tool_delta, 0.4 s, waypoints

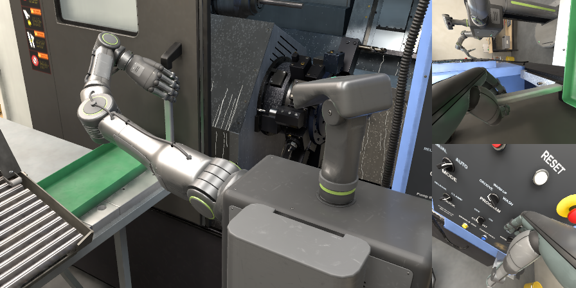R 673 464 762, 0 100 0, 55 0 84, 114, tips 18 -13 147, 25 124 148, 5 125 149, -15 125 145, -33 123 122. L -151 578 1491, 65 63 42, -53 -2 85, 12, tips 16 -43 145, 24 -77 149, 5 -68 149, -15 -67 145, -31 -70 130. Camera 1754, 0 45 89, 100 0 0

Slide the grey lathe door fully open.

R500500500500500500500 L505512492495505493488t507468485i500523492m501511494r500501500l497502500
